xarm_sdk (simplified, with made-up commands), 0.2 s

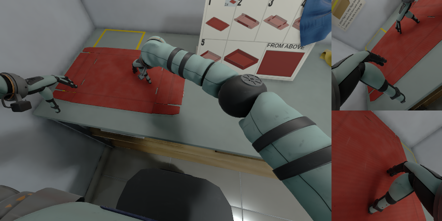R 576 232 793, 2 3 -100, 50 86 3, 81, tips 13 -11 103, 18 89 104, 3 90 105. L 356 410 900, 0 0 -100, -100 0 0, 81, tips 13 10 103, 18 -89 104, 3 -89 105. Base. Head 12 48. Camera 196 18 1238, 44 14 -89, 20 -98 -5
right.set_servo_cartesian([575.9, 231.9, 792.5, 178.2, 0.2, 149.9])
right.set_gripper_position(850)
right.move_thumb(12.5, -11.1, 102.9)
right.move_index(17.8, 89.1, 104.2)
right.move_middle(3.3, 90.2, 104.8)
left.set_servo_cartesian([355.7, 409.8, 900.1, 179.8, -0.2, -90.1])
left.set_gripper_position(850)
left.move_thumb(12.7, 10.3, 103.3)
left.move_index(17.8, -89.0, 104.3)
left.move_middle(3.4, -89.5, 105.3)
base.move(0.0, 0.0, 0.0)
head.move(11.9, 48.0)

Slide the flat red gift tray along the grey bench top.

right.set_servo_cartesian([573.5, 231.9, 788.6, 178.5, 0.1, 149.9])
right.move_thumb(13.6, -10.0, 103.4)
right.move_index(17.8, 89.0, 104.3)
right.move_middle(3.4, 89.4, 105.3)
left.set_servo_cartesian([356.3, 410.0, 899.9, 179.7, -0.2, -90.1])
head.move(11.7, 48.0)
